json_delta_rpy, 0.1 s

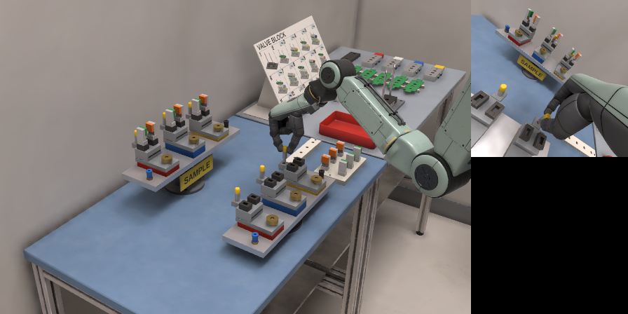R 566 -255 1011, 0 0 -100, 97 -24 0, 0, tips 19 41 148, 22 67 150, 8 53 76, -13 51 68. Base. Camera 228 1074 1763, 29 -82 -50, -94 -34 0

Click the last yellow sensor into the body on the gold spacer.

{"arm": {"position": {"x": 0.4, "y": 0.0, "z": -2.0}}}
